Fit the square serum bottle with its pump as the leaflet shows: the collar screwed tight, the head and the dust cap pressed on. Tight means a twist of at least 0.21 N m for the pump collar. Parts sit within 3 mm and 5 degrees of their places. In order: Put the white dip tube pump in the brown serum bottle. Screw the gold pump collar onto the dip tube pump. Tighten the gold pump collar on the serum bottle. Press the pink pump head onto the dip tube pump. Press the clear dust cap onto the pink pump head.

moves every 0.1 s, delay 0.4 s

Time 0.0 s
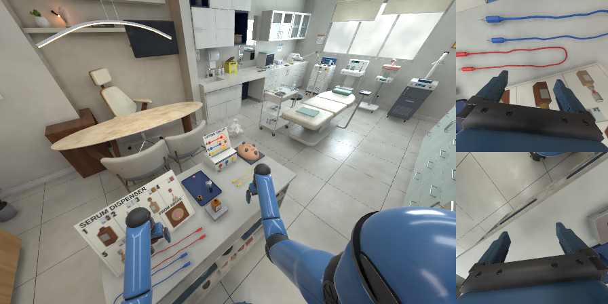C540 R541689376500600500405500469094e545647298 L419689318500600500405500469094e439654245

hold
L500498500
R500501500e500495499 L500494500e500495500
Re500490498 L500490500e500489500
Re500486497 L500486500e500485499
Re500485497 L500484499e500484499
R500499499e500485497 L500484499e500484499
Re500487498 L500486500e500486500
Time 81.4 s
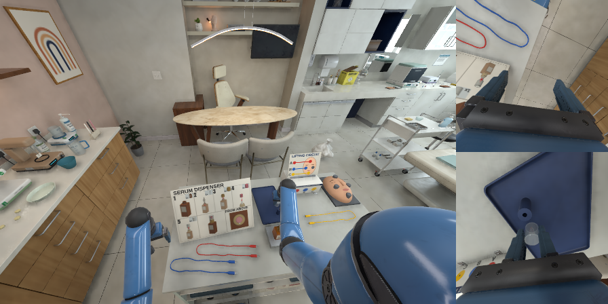C540 R578710384502598519400500509028e557648296 L419689318500600500405500469094e439654245

R495479479
R494481477
R494481477
R494481477
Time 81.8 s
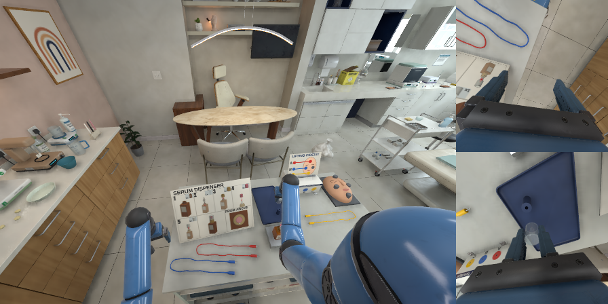C540 R577698380502598519400500509028e556650292 L419689318500600500405500469094e439654244

R494481478
R494482478
R493483477
R493484476
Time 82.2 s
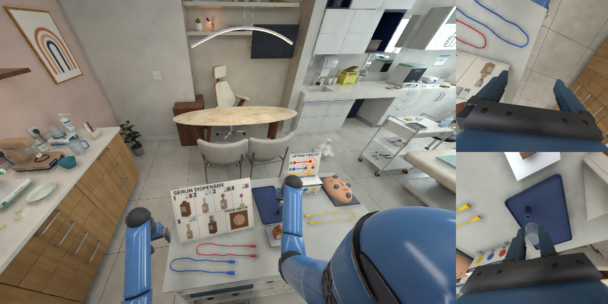C540 R575690370502598519400500509028e554653284 L419689318500600500405500469094e439654245

R493487474
R493491473
R492493472
R492494471
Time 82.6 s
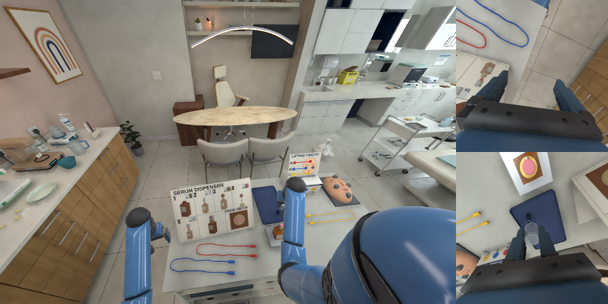C540 R572682360502598519400500509028e552655277 L419689318500600500405500469094e439654245

R493494470
R494495472
R496501479
R497507486
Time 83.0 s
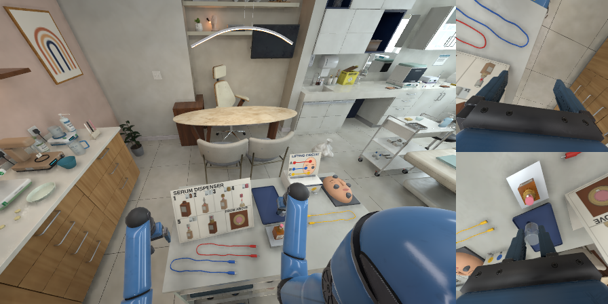C540 R568679348502598519400500509028e550656267 L419689318500600500405500469094e439654245

R498509493
R500508498
hold
R500501500
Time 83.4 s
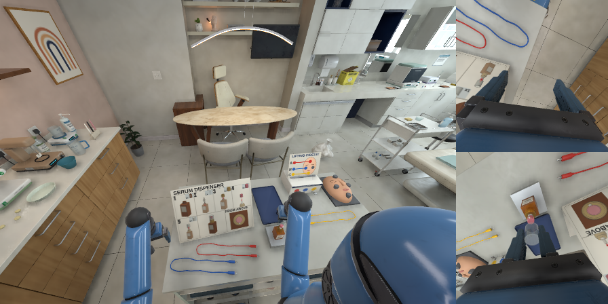C540 R566679338502598519400500509028e548657258 L419689318500600500405500469094e439654245

hold
hold
hold
R501501500500500500490
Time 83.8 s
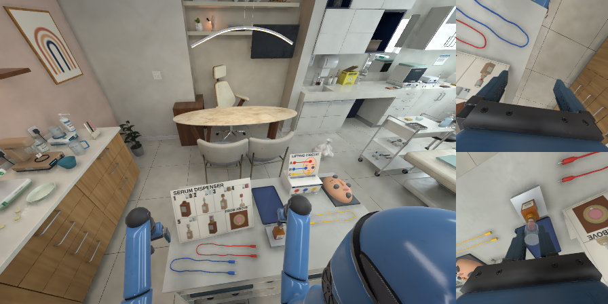C540 R566681337502598519400500509028e547657256 L419689318500600500405500469094e439654245

R501503500
R501505500
R500506500
R500508499
R499509499
R500508500
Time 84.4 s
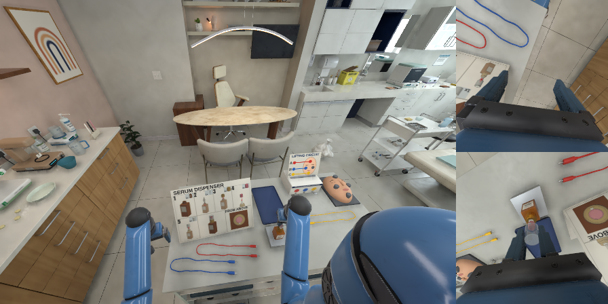C540 R566682337502598519400500509028e547657256 L419689318500600500405500469094e439654245

R500508500
R500506500
R500503500
R500501500
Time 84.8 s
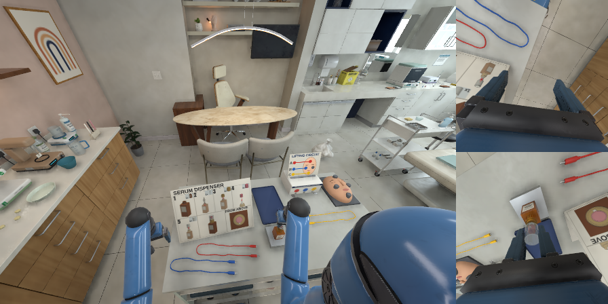C540 R566686337502598519400500509028e547657254 L419689318500600500405500469094e439654245

hold
hold
hold
hold
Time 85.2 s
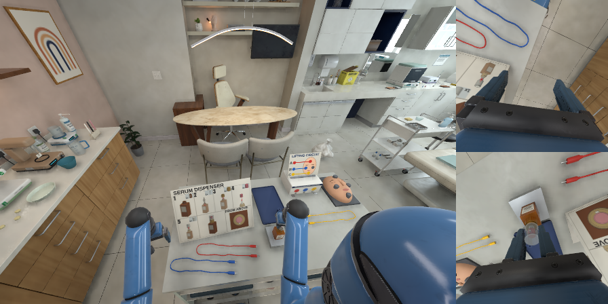C540 R566688337502598519400500509028e546657253 L419689318500600500405500469094e439654245

R500500501
hold
R501501501
R501501500
R500502500
R500503500
R500504500
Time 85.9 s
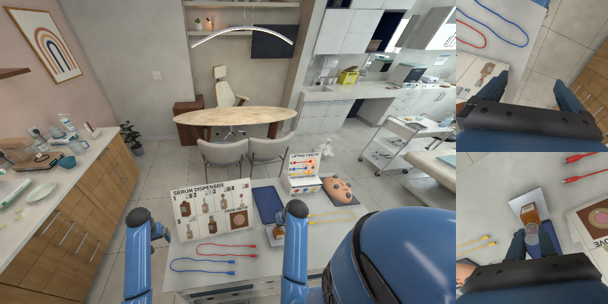C540 R566688338502598519400500509028e547657253 L419689318500600500405500469094e439654245

R500504499
R500503499
R500505500
R500506500
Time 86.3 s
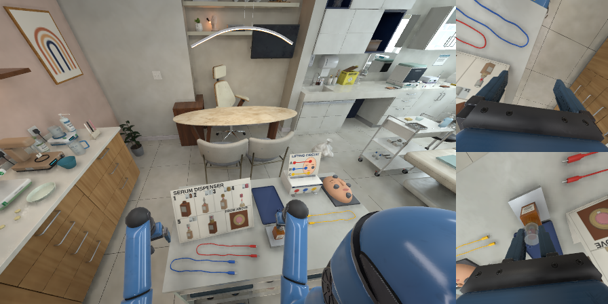C540 R566689338502598519400500509028e546657253 L419689318500600500405500469094e439654245

R500507500
hold
R500507500
hold
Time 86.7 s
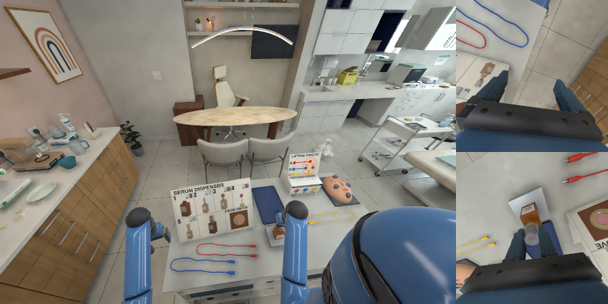C540 R567690338502598519400500509028e547657253 L419689319500600500405500469094e439654245

hold
R501505500
R501502499
R501500499
R501498500
R501497500
R500496500
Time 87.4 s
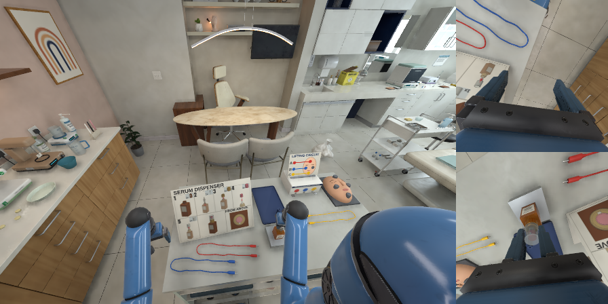C540 R567690338502598519400500509028e547657253 L419689318500600500405500469094e439654245

hold
hold
hold
hold
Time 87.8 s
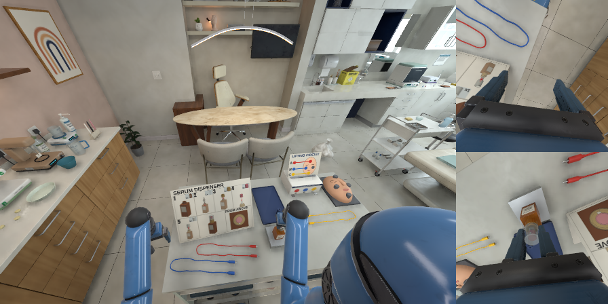C540 R567689337501598519400500509028e546657253 L419689318500600500405500469094e439654244

R500500500
R500501500
R500502500
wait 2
R500500500
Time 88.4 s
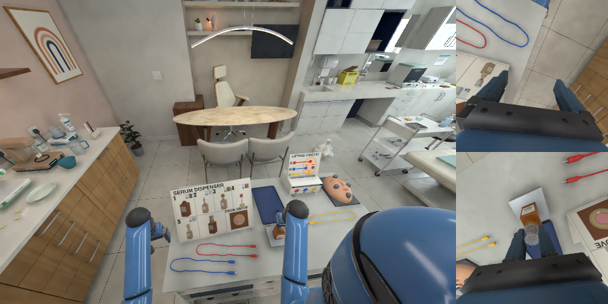C540 R567689338502598519400500509028e546657253 L419689318500600500405500469094e439654245

hold
hold
R500500499500500500538
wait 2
R500499500
hold
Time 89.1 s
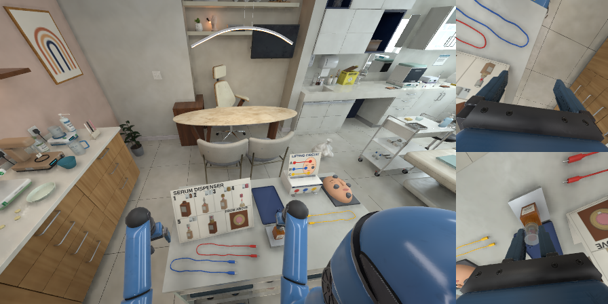C540 R567690338502598519400500509028e546657253 L419689318500600500405500469094e439654245

R500500500
hold
hold
hold
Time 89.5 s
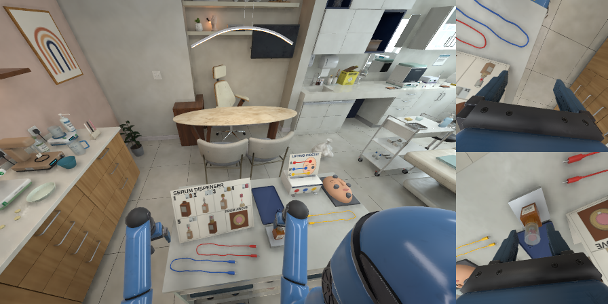C540 R567690338502598519400500509066e546657253 L419689318500600500405500469094e439654245

R500495498502500500500
R500489496503500500500
R499483494504500499500
R499479492505501499500
R501477490505501500500
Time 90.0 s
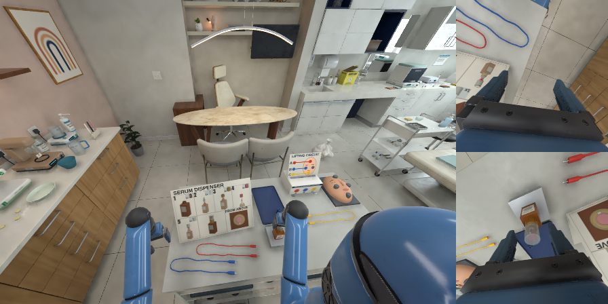C540 R567689338502598519400500509066e546657253 L419689318500600500405500469094e439654245

R505478489505501500500
R514484487504503499500
R523491486502505499500
R524495487501505500500
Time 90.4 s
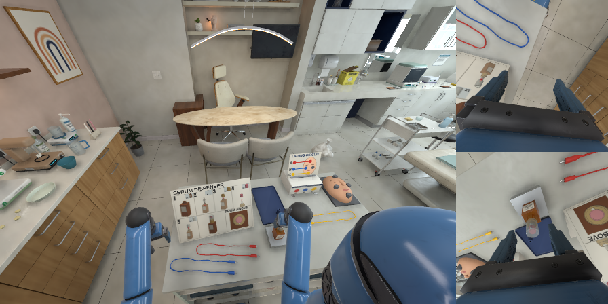C540 R566682335503597526400500510066e545656249 L419689318500600500405500469094e439654245

R515497492
hold
hold
hold
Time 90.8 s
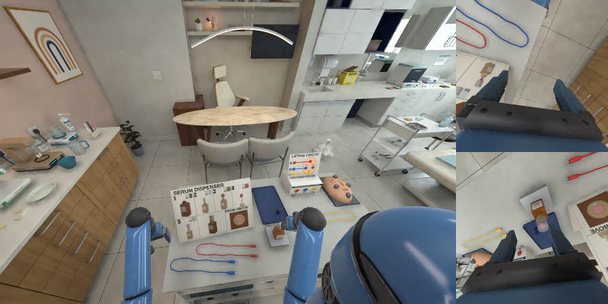C540 R575675328505595531401500515066e542656246 L419689318500600500405500469094e439654245

hold
R506500500
R513500500
R521500501
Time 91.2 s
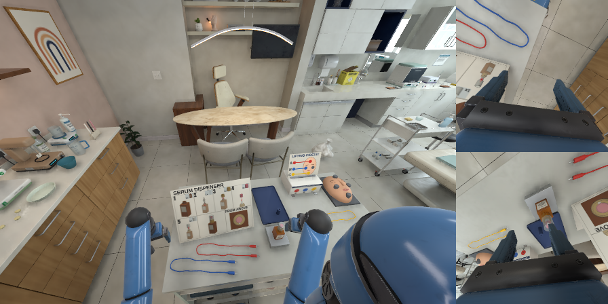C540 R576675328505595530401500516066e542656246 L419689318500600500405500469094e439654245

R527500503
R532499503
R535498503
R536498503
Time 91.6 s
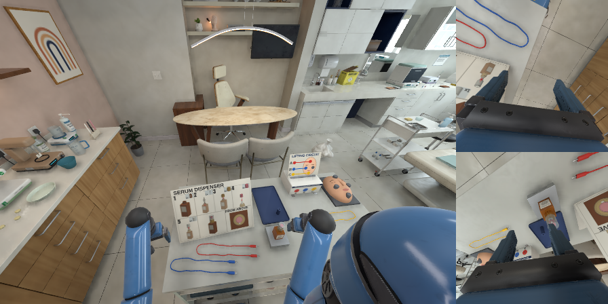C540 R581675328505595531401500516066e543656249 L419689318500600500405500469094e439654245

R535499502
R532500501
R527499501
R520498501
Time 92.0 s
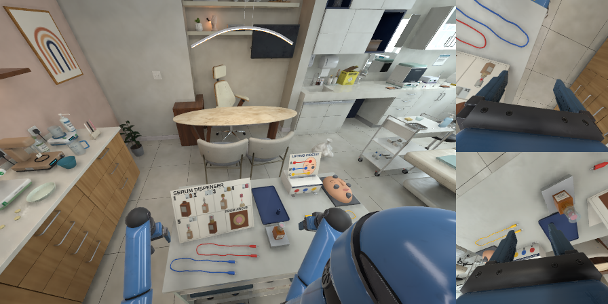C540 R596675329505595531401500516066e548657257 L419689318500600500405500469094e439654245

R512498501
R505499500
hold
hold
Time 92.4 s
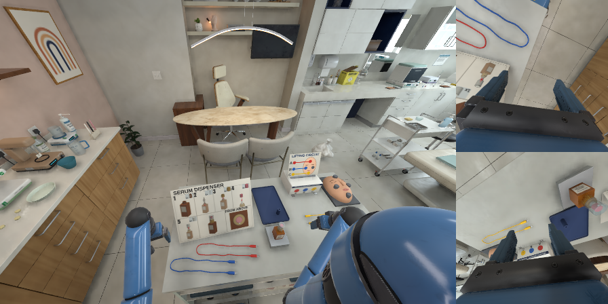C540 R608674330505595530401500516066e554656263 L419689318500600500405500469094e439654245

hold
hold
hold
hold
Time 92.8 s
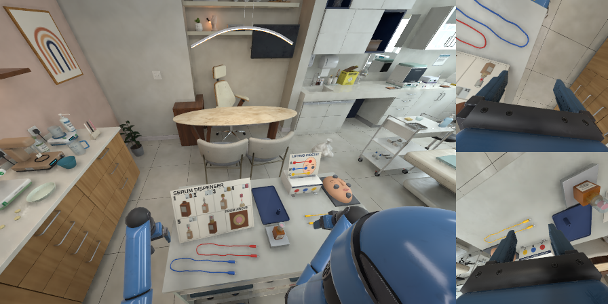C540 R609674330505595530401500516066e555656264 L419689318500600500405500469094e439654245

hold
R500500500
hold
hold
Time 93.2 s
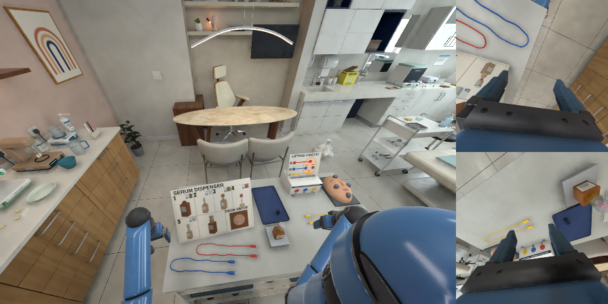C540 R609674330505595530401500516066e555656264 L419689318500600500405500469094e439654245

hold
hold
hold
hold
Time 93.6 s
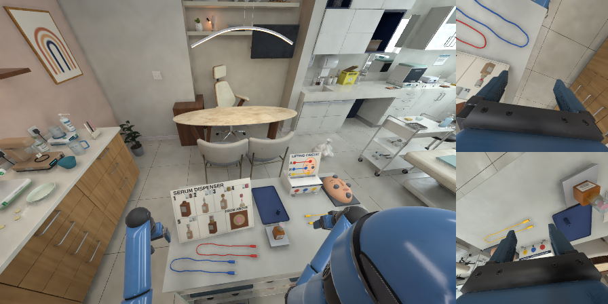C540 R609674330505595530401500516066e555656264 L419689318500600500405500469094e439654245

done
